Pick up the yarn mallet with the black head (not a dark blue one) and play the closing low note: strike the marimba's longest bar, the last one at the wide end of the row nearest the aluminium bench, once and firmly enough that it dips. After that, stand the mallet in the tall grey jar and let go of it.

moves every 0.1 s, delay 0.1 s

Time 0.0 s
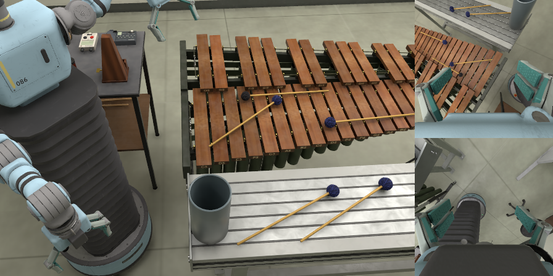C550 R425701334500600500434500425120e382663372 L480647484544583467420520443120e439622556

hold
R500501500 L500502500e500502500
R500506500e500506500 L500506500e500506500
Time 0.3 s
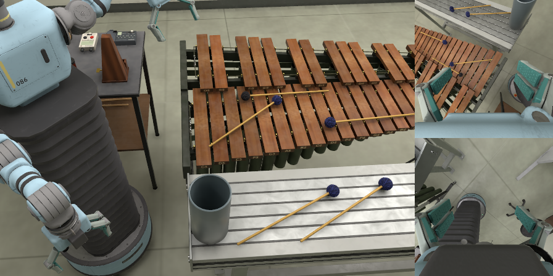C550 R425702334500600500434500425120e382663372 L480647484544583467420520443120e440622556

R500512500e500513500 L499512500e499512500
R500518500e500519500 L500518500e500519500
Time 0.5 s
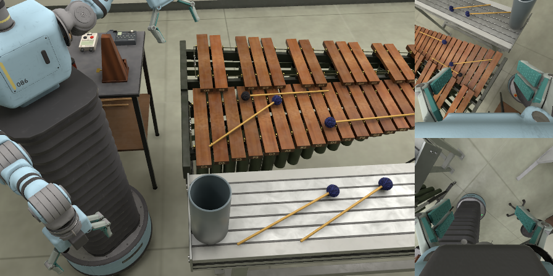C550 R425704334500600500434500425120e382666372 L480649484544583467420520443120e440625556

R500523500e500523500 L500523501e505530499
R500525500e500524500 L500526501e510538498
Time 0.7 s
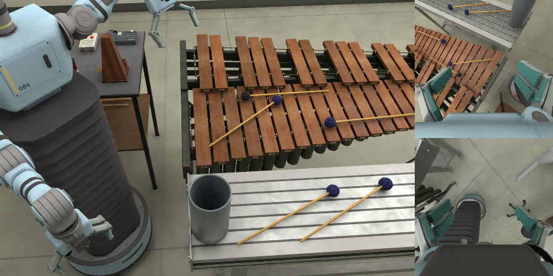C550 R425710334500600500434500425120e382671372 L480655484544583467420520443120e441632556

R500525500e500523500 L500525501e508533498
R500522500e500522500 L500522501e502524499
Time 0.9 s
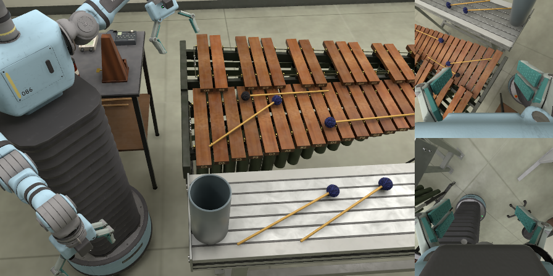C550 R425715334500600500434500425120e382676372 L480660484544583467420520443120e443640555

R500518500e500520500 L499519501e496515501
R499519500e500520500 L499520500e496515501
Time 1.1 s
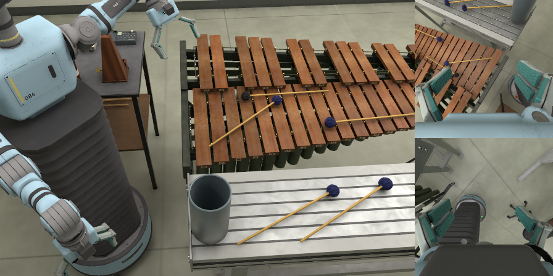C550 R425720334500600500434500425120e382680372 L480665484544583467420520443120e443644556

R499520500e500521500 L499520500e499519500
R500520500e500521500 L500520500e500521500
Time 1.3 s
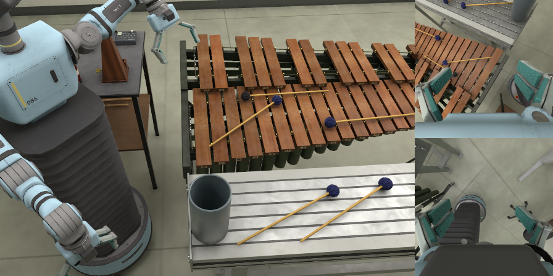C550 R425724334500600500434500425120e382685372 L480669484544583467420520443120e443648556

R500522500e500522500 L500521500e502524499
R500521500e500521500 L500521500e501523500
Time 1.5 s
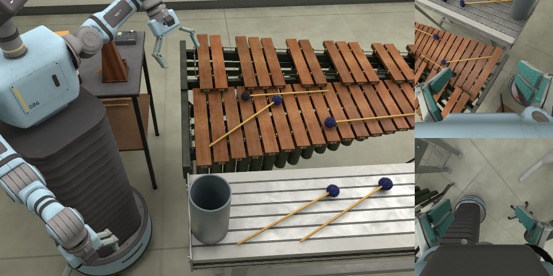C550 R425729334500600500434500425120e382690372 L480674484544583467420520443120e443653555

R500520500e500520500 L500520500e500520500
R500518500e500519500 L500519501e498518501
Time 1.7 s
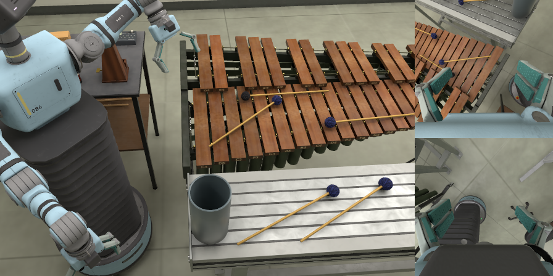C550 R425733334500600500434500425120e382694372 L480678484544583467420520443120e443658555

R500519500e500520500 L499519500e497517501
R499518500e500520500 L499518500e495513502
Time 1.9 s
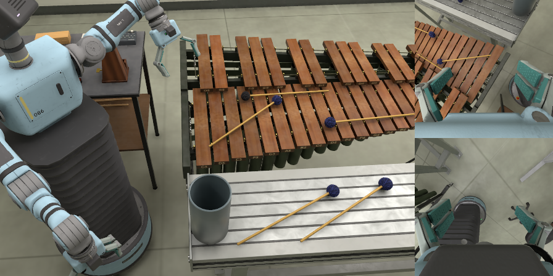C550 R425738334500600500434500425120e382698372 L480683484544583467420520443120e443661556

R499514500e501517499 L500514500e488503503
R500508500e501511499 L500508500e490499502
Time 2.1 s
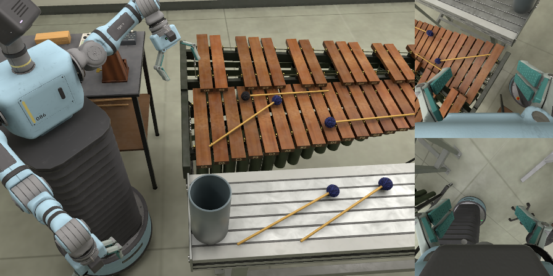C550 R425741334500600500434500425120e382702372 L480686484544583467420520443120e440662556

hold
hold
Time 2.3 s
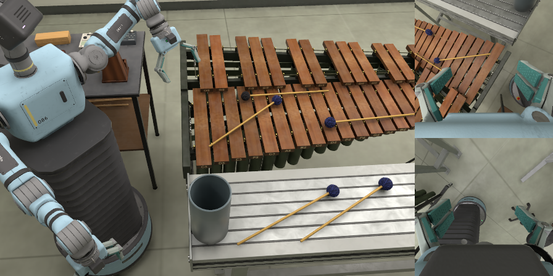C550 R425741334500600500434500425120e382703372 L480687484544583467420520443120e439662556

hold
hold
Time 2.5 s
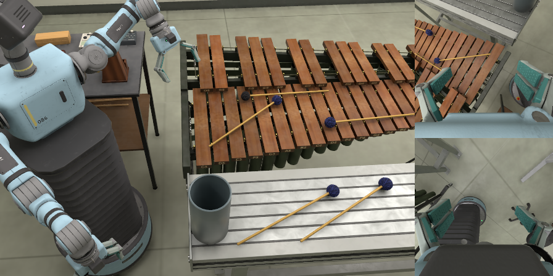C550 R425741334500600500434500425120e382703372 L480687484544583467420520443120e439662556

hold
L501499500
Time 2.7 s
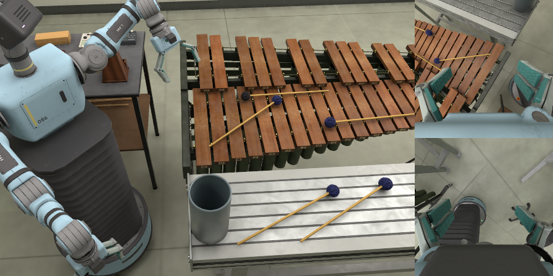C550 R425741334500600500434500425120e382703372 L480687484544583467420520443120e439662556

L509495500497498499500
L525489501493495496500
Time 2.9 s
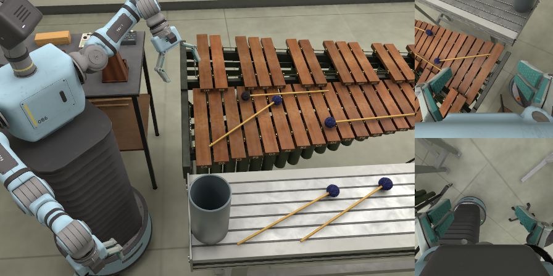C550 R425741334500600500434500425120e382703372 L482686484545583466421519442120e440663556

L544482504489490494500
L562479512485485493500
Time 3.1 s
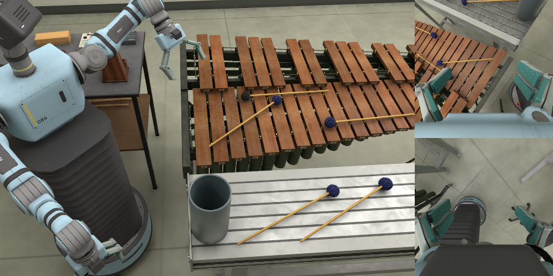C550 R425741334500600500434500425120e382703372 L491682485550578463425517436120e442665556

L575481522483480492500
L585490535483475493500
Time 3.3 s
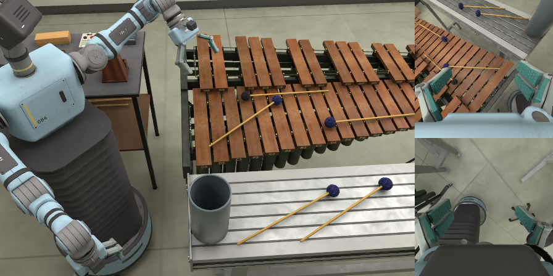C550 R425741334500600500434500425120e382703372 L507678490558571460435511425120e447673553

L587508547485470497500e524536482
L581529555489468501500e524538477
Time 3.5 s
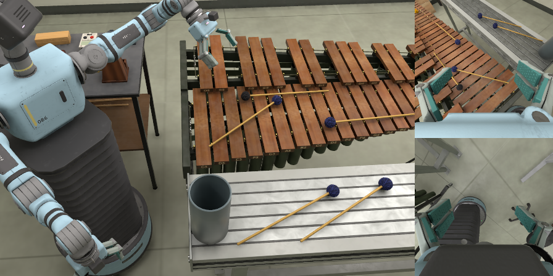C550 R425741334500600500434500425120e382703372 L525679500566566464452501412120e452680550

L571552557494467505500
L555572554498468510500
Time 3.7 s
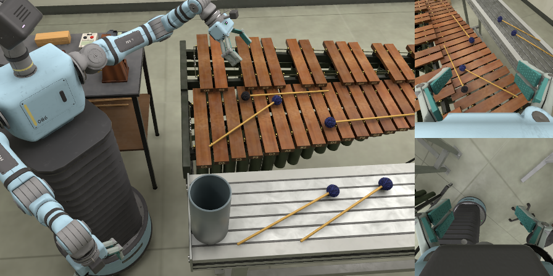C550 R425741334500600500434500425120e382703372 L541691512569568475473492404120e457689544

L535581545503472513500
L519584537506476515500
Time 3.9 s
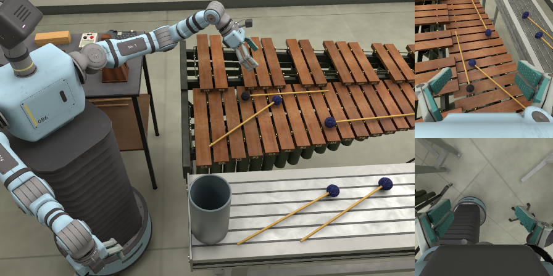C550 R425741334500600500434500425120e382703372 L550708522565575488492490401120e461695538

L505574526507482514500
L497558516507487512500
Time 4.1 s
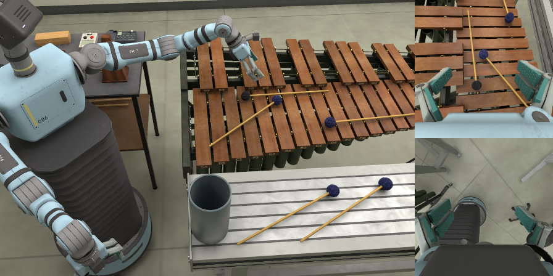C550 R425742334500600500434500425120e382703372 L551725528556583498506494400120e463700532

L494538509506492508500
L495518504504496504500
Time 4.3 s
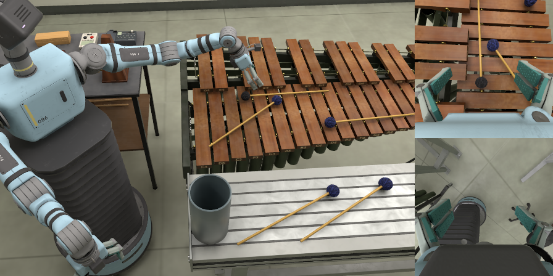C550 R425742334500600500434500425120e382703372 L550734530551586505512498401120e463703530

hold
hold
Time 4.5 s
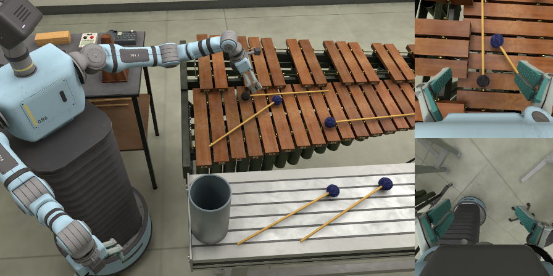C550 R425742334500600500434500425120e382703372 L550736530550587506513500401120e463703529

L500500500
hold
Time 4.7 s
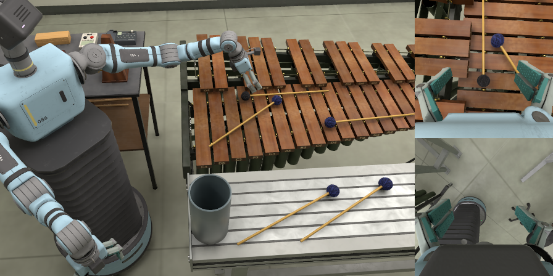C550 R425742334500600500434500425120e382703372 L550736530550587507513500401120e464703529

L500501500500500500460
L501503500500500500460
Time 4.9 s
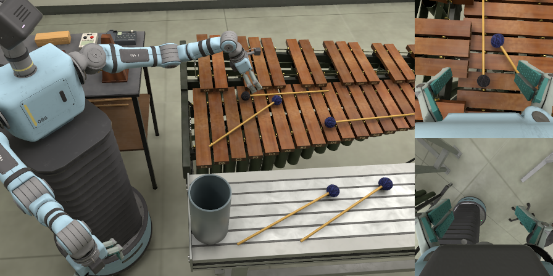C550 R425742334500600500434500425120e382703372 L550736530550587507513500401120e464703529

L502506501500500500460
L503509501500500500460
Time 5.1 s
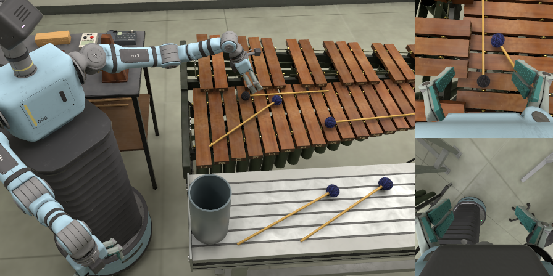C550 R425742334500600500434500425120e382703372 L550737530549587507513500401095e464703528

L503510501500500500460
L504511501500500500460
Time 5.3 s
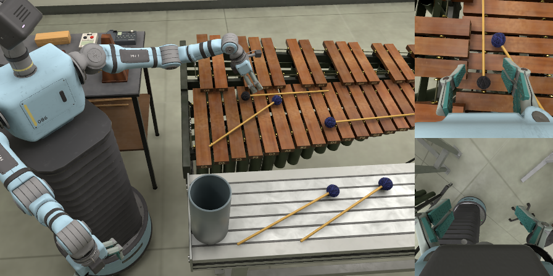C550 R425742334500600500434500425120e382703372 L551740531549587506513500401058e464704527

L504512501500500500468
L504512501
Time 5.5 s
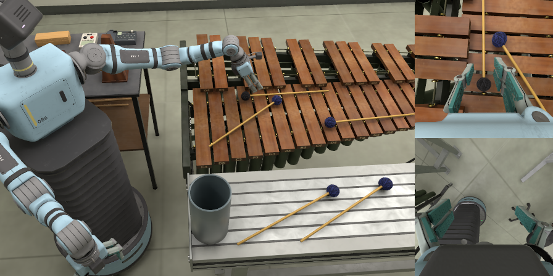C550 R425742334500600500434500425120e382703372 L552742531549587506513500401026e465704526

L503515501
L501520500
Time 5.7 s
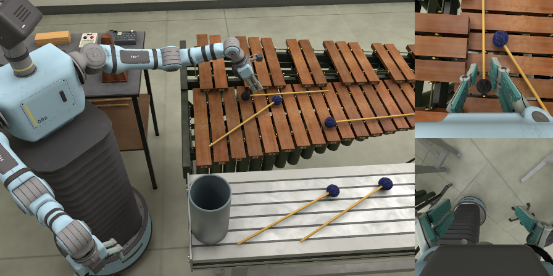C550 R425742334500600500434500425120e382703372 L553746531549587506513500401026e465704524

L500522500
L500521500
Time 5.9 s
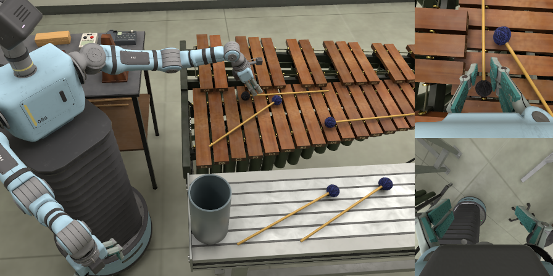C550 R425742334500600500434500425120e382703372 L553751531549587506513500401026e465706524

L500516500
L500510500
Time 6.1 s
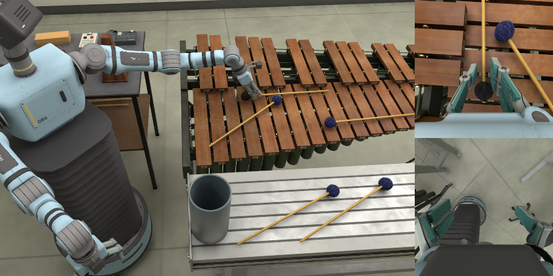C550 R425742334500600500434500425120e382703372 L553755531549587506513500401026e465707523

L500505500
hold
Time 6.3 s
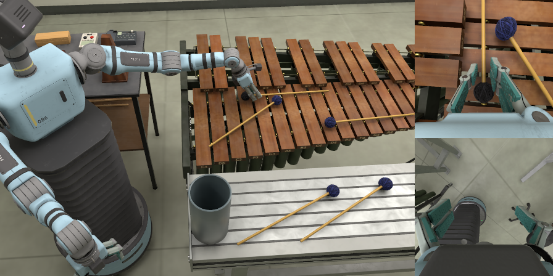C550 R425742334500600500434500425120e382703372 L553756531549587506513500401026e465707523

hold
L500499500500500499474
